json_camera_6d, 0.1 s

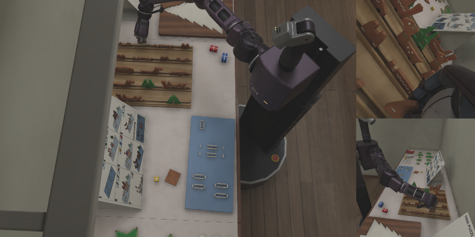R -175 -383 1662, -28 35 89, -2 93 -37, 3, tips 12 32 104, 20 47 105, 5 48 104, -8 33 49, -18 33 44. Base. Camera 1485, 0 -37 -93
{"arm": {"position": [-0.175, -0.383, 1.662], "rotation": [0.960, 0.120, 0.254, -0.019, 0.930, -0.367], "gripper": 0.003, "thumb": [0.012, 0.032, 0.104], "index": [0.020, 0.047, 0.105], "middle": [0.005, 0.048, 0.104], "ring": [-0.008, 0.033, 0.049], "little": [-0.018, 0.033, 0.044]}, "base": [0.000, 0.000, 0.000]}

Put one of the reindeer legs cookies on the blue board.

{"arm": {"position": [-0.172, -0.377, 1.657], "rotation": [0.960, 0.119, 0.255, -0.018, 0.930, -0.367], "gripper": 0.000, "thumb": [0.014, 0.045, 0.099], "index": [0.019, 0.039, 0.102], "middle": [0.005, 0.044, 0.102], "ring": [-0.008, 0.034, 0.048], "little": [-0.017, 0.034, 0.044]}, "base": [0.000, 0.000, 0.000]}
